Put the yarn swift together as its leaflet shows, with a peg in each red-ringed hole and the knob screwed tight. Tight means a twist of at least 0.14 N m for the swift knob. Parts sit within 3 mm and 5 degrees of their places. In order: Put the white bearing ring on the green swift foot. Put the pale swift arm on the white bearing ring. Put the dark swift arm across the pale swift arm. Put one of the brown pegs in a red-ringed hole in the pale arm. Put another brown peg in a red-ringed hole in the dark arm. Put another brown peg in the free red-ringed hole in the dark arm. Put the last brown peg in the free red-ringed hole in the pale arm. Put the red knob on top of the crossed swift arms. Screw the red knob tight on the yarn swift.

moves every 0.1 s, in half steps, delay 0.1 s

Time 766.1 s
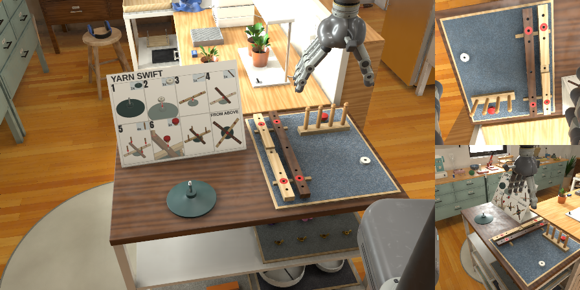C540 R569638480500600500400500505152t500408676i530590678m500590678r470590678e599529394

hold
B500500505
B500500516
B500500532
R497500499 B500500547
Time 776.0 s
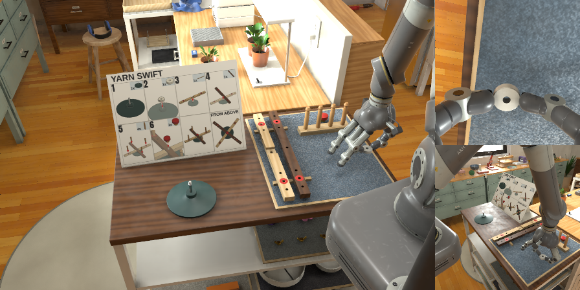C540 R606707489499600499404499471026t500473658i530606671m500523660r470606671e605552440

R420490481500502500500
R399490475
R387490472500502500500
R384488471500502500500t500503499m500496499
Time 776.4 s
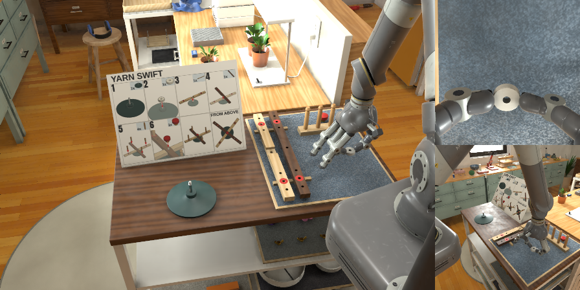C540 R589705485499600499404499472025t500474658i530606671m500522660r470606671e595549438

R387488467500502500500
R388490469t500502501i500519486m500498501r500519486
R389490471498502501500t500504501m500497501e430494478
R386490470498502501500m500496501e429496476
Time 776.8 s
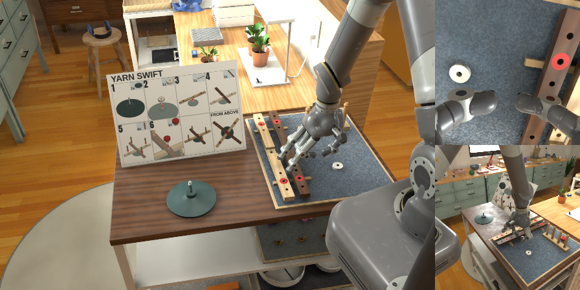C540 R564703478499600500404499473018t500477657i530610668m500518659r470610668e578546434

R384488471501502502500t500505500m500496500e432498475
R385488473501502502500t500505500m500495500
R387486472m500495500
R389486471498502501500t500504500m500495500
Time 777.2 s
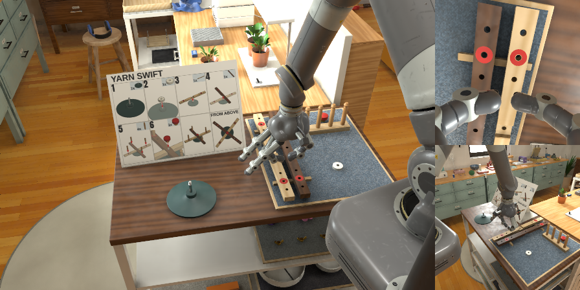C540 R538700472499600500403499475009t500481658i530624657m500513660r470624657e563546428

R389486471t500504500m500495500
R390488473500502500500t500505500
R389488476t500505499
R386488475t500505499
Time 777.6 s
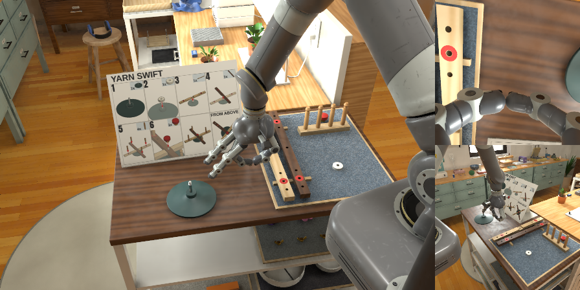C540 R513697465499600499403499477000t500486658i530624657m500508660r470624657e550547422

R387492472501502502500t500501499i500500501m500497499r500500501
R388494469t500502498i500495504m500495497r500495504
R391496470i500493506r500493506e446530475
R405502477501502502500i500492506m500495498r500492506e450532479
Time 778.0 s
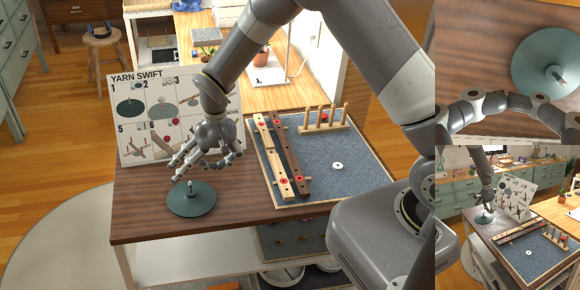C540 R487695459499600500402499478000t500488658i530623658m500507660r470623658e538552416

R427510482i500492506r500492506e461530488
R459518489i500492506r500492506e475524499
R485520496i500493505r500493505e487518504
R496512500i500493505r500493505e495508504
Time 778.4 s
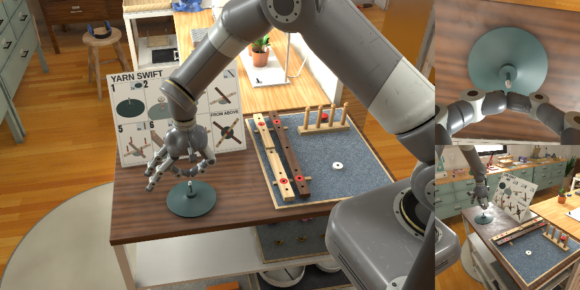C540 R471697455499600500402499479000t500488658i530613666m500507660r470613666e529559413

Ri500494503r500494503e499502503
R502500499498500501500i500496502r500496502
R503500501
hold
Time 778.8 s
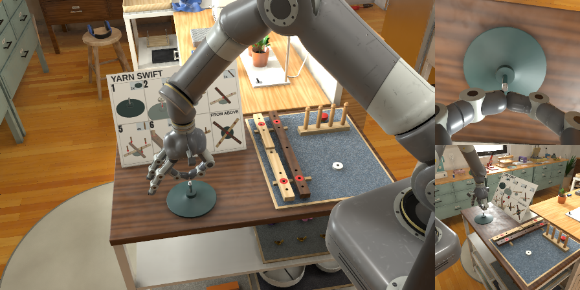C540 R470699454498600500402498479000t500487658i530605671m500507660r470605671e528560414

hold
hold
R512502503500504500500t500500499i500502499m500499498r500502499
R528502509500508500500t500491502i500509494m500510500r500509495
